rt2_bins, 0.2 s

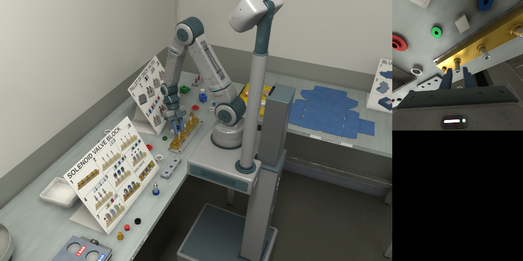R 334 -23 83, -30 16 -94, -47 -88 0, 25. Base. Camera -335 1231 1148, 33 -73 -60, -91 -42 1

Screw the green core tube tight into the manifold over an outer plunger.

0 129 129 129 127 128 127 195 128 128 128
